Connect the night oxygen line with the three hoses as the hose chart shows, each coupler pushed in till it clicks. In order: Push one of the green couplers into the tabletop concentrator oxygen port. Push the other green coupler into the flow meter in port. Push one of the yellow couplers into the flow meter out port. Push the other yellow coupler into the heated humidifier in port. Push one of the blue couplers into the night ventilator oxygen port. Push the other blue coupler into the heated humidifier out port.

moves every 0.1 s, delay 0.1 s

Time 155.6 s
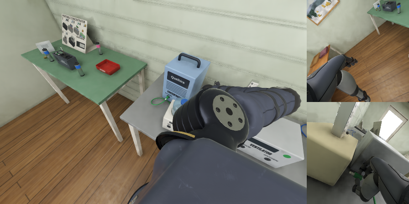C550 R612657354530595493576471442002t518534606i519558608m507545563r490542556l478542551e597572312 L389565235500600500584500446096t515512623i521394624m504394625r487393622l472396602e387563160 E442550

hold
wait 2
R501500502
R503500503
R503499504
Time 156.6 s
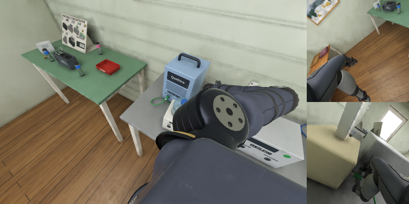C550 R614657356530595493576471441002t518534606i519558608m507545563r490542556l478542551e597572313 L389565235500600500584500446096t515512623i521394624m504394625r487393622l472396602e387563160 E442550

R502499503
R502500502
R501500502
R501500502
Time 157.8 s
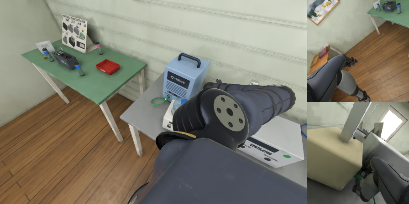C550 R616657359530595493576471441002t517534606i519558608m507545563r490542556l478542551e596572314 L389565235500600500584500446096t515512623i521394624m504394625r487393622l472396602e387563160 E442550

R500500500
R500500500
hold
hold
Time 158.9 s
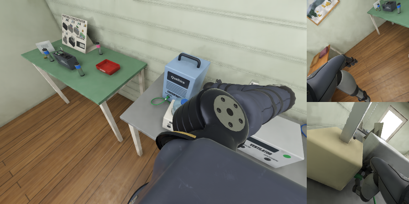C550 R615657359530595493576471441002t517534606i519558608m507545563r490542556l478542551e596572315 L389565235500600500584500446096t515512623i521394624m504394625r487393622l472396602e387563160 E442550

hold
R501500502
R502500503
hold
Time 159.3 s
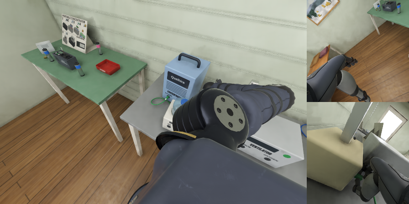C550 R616657359530595492576471441002t517534606i519558608m507545563r490542556l478542551e596572315 L389565235500600500584500446096t515512623i521394624m504394625r487393622l472396602e387563160 E442550

R500500500
hold
hold
hold
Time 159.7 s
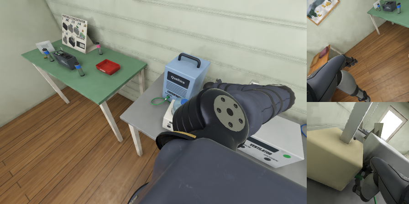C550 R616656359530595493576471441002t517534606i519558608m507545563r490542556l478542551e596572315 L389565235500600500584500446096t515512623i521394624m504394625r487393622l472396602e387563160 E442550

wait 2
Rt501511495i502488493
Rt503518490i504482488m500500501r500500501l501499501
Rt503523487i505479485
R500501501m500501500r500501500
R501500502t504523486i505479484m500500499
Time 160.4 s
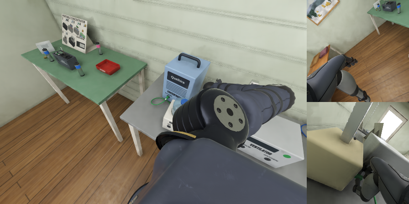C550 R616656359530595493576471441001t517535605i518557607m507545564r490542557l478541551e596572315 L389565235500600500584500446096t515512623i521394624m504394625r487393622l472396602e387563160 E442550

R501500502l500501499
R501500503t505522487
hold
R502500504
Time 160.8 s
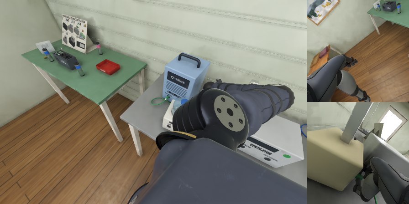C550 R616656360530595492576471441001t516535605i518558607m507545563r490543556l478542551e596572315 L389565235500600500584500446096t515512623i521394624m504394625r487393622l472396602e387563160 E442550

hold
R501500503
R501501503
R502501503
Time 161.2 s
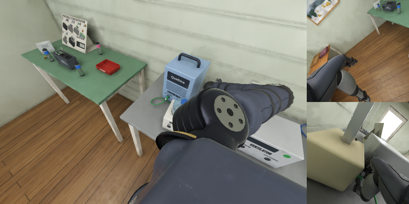C550 R616656360530595492576471441001t516535605i518558607m507545563r490543556l478542551e596572316 L389565235500600500584500446096t515512623i521394624m504394625r487393622l472396602e387563160 E442550

R502501504
hold
R503501505
hold
R503501506
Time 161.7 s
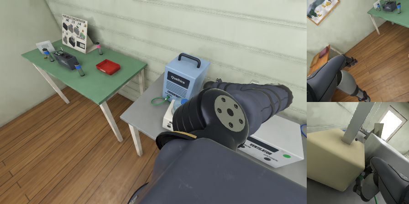C550 R617656361530595492576471441001t516535605i518558607m507545563r490543556l478542551e596572316 L389565235500600500584500446096t515512623i521394624m504394625r487393622l472396602e387563160 E442550

hold
R504501507
hold
R505501508
hold
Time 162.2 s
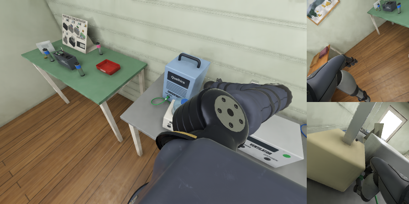C550 R617656361530595492575471441001t515535605i518558607m507545563r490543556l478542551e596573317 L389565235500600500584500446096t515512623i521394624m504394625r487393622l472396602e387563160 E442550

R505501509
hold
R505501509
R506501509
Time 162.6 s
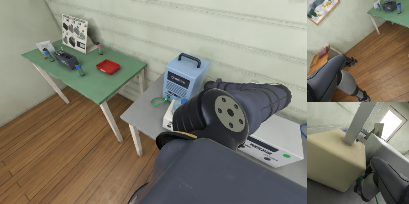C550 R617656362530595492575471441001t514536605i518558607m507545563r490543556l478542551e596573317 L389565235500600500584500446096t515512623i521394624m504394625r487393622l472396602e387563161 E442550

hold
R506501508
R505501507499499500500t506522486i505479485
R505501507
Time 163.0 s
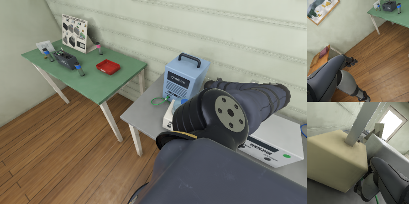C550 R618656363530595492575471441001t515535605i518558607m507545563r490543556l478542551e595573318 L389565235500600500584500446096t515512623i521394624m504394625r487393622l472396602e387563160 E442550

hold
hold
R504501506
R504501505
R503501504
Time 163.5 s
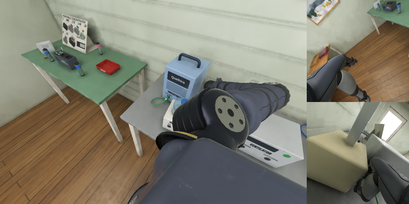C550 R618656363530595492576471441001t514536605i518558607m507545563r490543556l478542551e595573318 L389565235500600500584500446096t515512623i521394624m504394625r487393622l472396602e387563160 E442550

hold
R502501503
R501501502
R501501501
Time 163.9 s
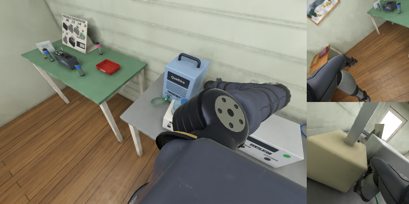C550 R618656362531595492576471441001t515536605i518558607m507545563r490543556l478542551e595573318 L389565235500600500584500446096t515512623i521394624m504394625r487393622l472396602e387563160 E442550

R501501501
R500501500
R500501499
R499501499
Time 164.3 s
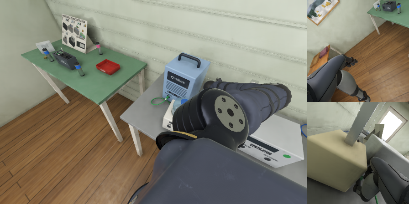C550 R617656362531595492576471442001t516536605i518558607m507545563r490543556l478542551e595572317 L389565235500600500584500446096t515512623i521394624m504394625r487393622l472396602e387563160 E442550

R499501498
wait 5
R500501499
R500501500t502517490i504483490
Rt500506497i501493497
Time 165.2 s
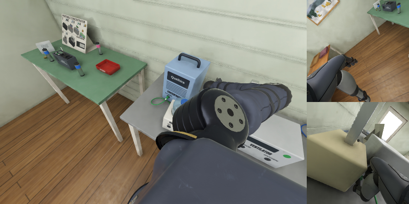C550 R617656362530595492576471442001t517535605i518558607m507545563r490543556l478542551e595572317 L389565235500600500584500446096t515512623i521394624m504394625r487393622l472396602e387563160 E442550

Rt500499500i500501500
Rt501498500i500502500
Rt501497500i500502500
Rt500495502i499503500
Rt500494501i499505500m500499505r500498503l500498503
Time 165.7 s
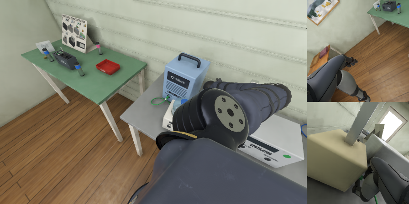C550 R617657362530595492576471442006t517532605i518561608m507545563r490543556l478542551e595572317 L389565235500600500584500446096t515512623i521394624m504394625r487393622l472396602e387563160 E442550

Rt500497500m500498507r500499503
Rm500499508r500498506l501498506
Rm500500506l500500504
R500499500m500501504l500500502
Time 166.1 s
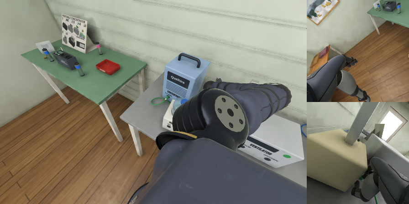C550 R617657362530595492576471442011t517528606i517566608m507543571r490541561l478540556e595573317 L389565235500600500584500446096t515512623i521394624m504394625r487393622l472396602e387563160 E442550

R500495500r500500502l500500502
R500491500r500500502
R498487499m500500501
R497484499r500500502l500500501
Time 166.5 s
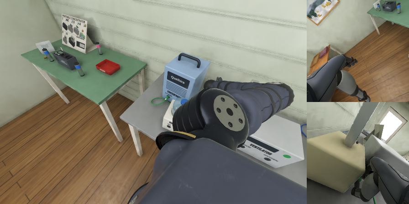C550 R617654362530595492576471442011t517528606i517566608m507544573r490541564l478540558e596571316 L389565235500600500584500446096t515512623i521394624m504394625r487393622l472396602e387563160 E442550

R495483499l501499501
R493484498
R491486496
R490487495
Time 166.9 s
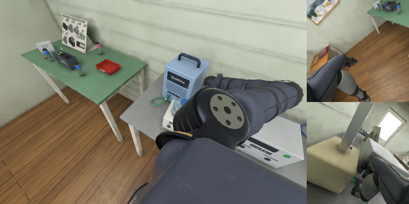C550 R614647361530595492576471442011t517528606i517566608m507544574r490541566l479539559e598568314 L389565235500600500584500446096t515512623i521394624m504394625r487393622l472396602e387563160 E442550

R489488494501500501500
R489488494501500502500
R490487494502500503500
R491488493503500504500e506491490
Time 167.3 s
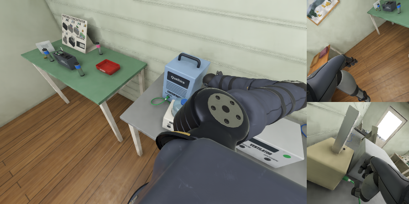C550 R609641358528596494577473441011t517528606i517566608m507544574r490541566l479539559e599565311 L389565235500600500584500446096t515512623i521394624m504394625r487393622l472396602e387563160 E442550

R491489492503500504500e506485492
R491490491502500504500e505483493
R492491492502500504500e504485494
R494493494502501503500
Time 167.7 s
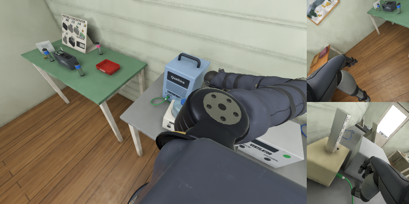C550 R605637355523597498578480441011t517528606i517566608m507544574r490541566l479539559e602560307 L389565235500600500584500446096t515512623i521394624m504394625r487393622l472396602e387563160 E442550

R497496496
hold
hold
hold
R499498500e499495503 L500498500
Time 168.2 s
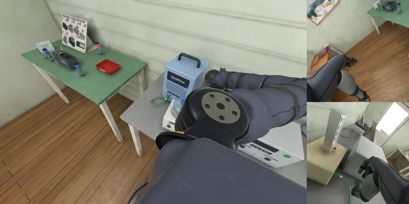C550 R604635354521598499578483440011t517528606i517566608m507544574r490541566l479539559e603557305 L389565235500600500584500446096t515512623i521394624m504394625r487393622l472396602e387563160 E442550

R500492500e500488502 L500492500e500491500
R500484500e500483500 L500483500e499485501
R500477500e501479499 L500476499e499479502
R500475500e501478498 L500476499e499478502
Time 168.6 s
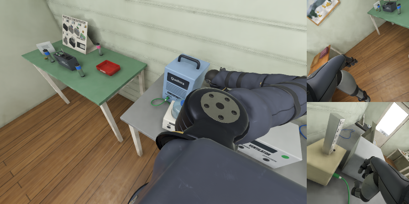C550 R604635354521598499578483440011t517528606i517566608m507544574r490541566l479539559e603556306 L389564235500600500584500446096t515512623i521394624m504394625r487393622l472396602e387562160 E442550

R500481500e500483499 L500482500e500482500
R500482500e500482500 L500482500e500481500
R500483500e500482500 L500483500e500483500
R500485500e500484500 L500485500e501485499
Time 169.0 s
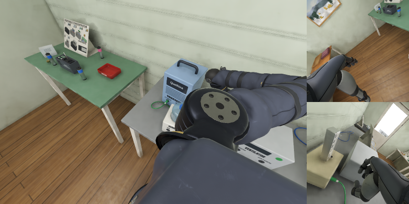C550 R604633354521598499578483440011t517528606i517566608m507544574r490541566l479539559e603556305 L389563235500600500584500446096t515512623i521394624m504394625r487393622l472396602e386561160 E442550

R500491500e499487501 L500491500e502488497
hold
R500500500
hold
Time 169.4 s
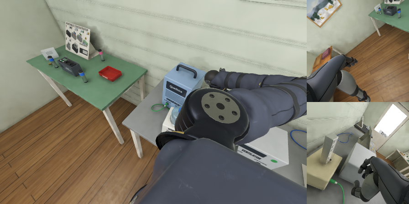C550 R604636354521598499578483440011t517528606i517566608m507544574r490541566l479539559e603557306 L389565235500600500584500446096t515512623i521394624m504394625r487393622l472396602e387563160 E442550

hold
hold
B497500500
B488500500
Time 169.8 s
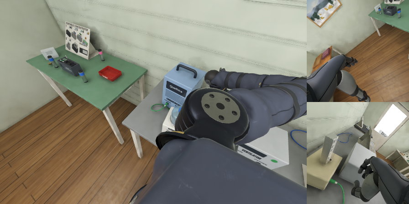C550 R604636354521598499578483440011t517528606i517566608m507544574r490541566l479539559e603557306 L389565235500600500584500446096t515512623i521394624m504394625r487393622l472396602e387563160 E442550

B476500500
B465500500
B455500499
B447500499
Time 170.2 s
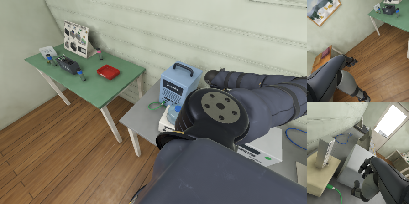C550 R604635354521598499578482440011t517528606i517566608m507544574r490541566l479539559e604557305 L389566235501600500584499446096t515512623i521394624m504394625r487393622l472396602e388563159 E442550

B441500499
B437500500
B435500500
B436500500
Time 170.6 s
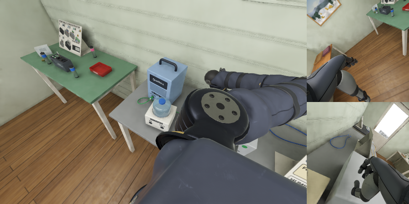C550 R604636354521598499578483440011t517528606i517566608m507544574r490541566l479539559e603557306 L389565235500600500584500446096t515512623i521394624m504394625r487393622l472396602e387563159 E442550

B439500500
B444500500
B452500500
B461500499
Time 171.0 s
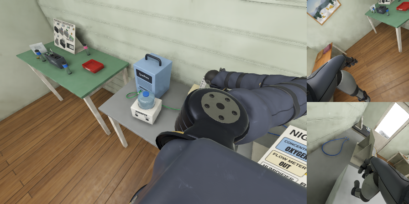C550 R603636354521598499578483440011t517528606i517566608m507544574r490541566l479539559e604557305 L389565235500600500584500446096t515512623i521394624m504394625r487393622l472396602e388563159 E442550

B471500500
B483500500
hold
hold
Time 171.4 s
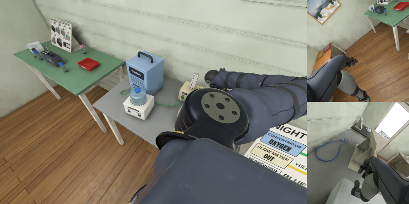C550 R603636354520598499578483440011t517528606i517566608m507544574r490541566l479539559e602557306 L389565235500600500584500446096t515512623i521394624m504394625r487393622l472396602e386563160 E442550

hold
hold
hold
hold
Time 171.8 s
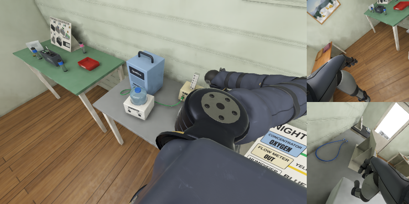C550 R604635354521598499578483440011t517528606i517566608m507544574r490541566l479539559e603557305 L389565235500600500584500446096t515512623i521394624m504394625r487393622l472396602e387563159 E442550

Rt507503502i499505503m499500503
Rt529517502i499526510m499503521r500498509l500500502
Rt544535493i501549507m496538549r497512539l498502520
Rt540550479i508564489m498591536r492558553l491529543
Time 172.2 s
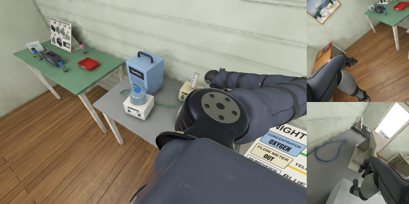C550 R604636354521598499578483440011t522530607i517569610m506543577r490541566l479539559e602557306 L389565235500600500584500446096t515512623i521394624m504394625r487393622l472396602e386563160 E442550

Rt516555469i508549480m499599506r491600522l483572531
Rt494543472i508525483m502565482r495585495l483576506
Rt491523483i504508492r500543481
Rt493507495i500497503m501502498
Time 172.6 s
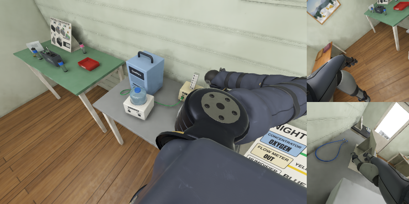C550 R604636354521598499578483440033t566594579i524640600m504644612r481630610l463603601e603557306 L389565235500600500584500446096t515512623i521394624m504394625r487393622l472396602e387563160 E442550

Rt497491507i493472522m499469516r501487508l500499500
Rt491476514i491438530m500424511r503446517l502475512
Rt481463512i494421520m502405473r506410491l511435504
Rt470456500i498440505m502433454r506423457l515428474
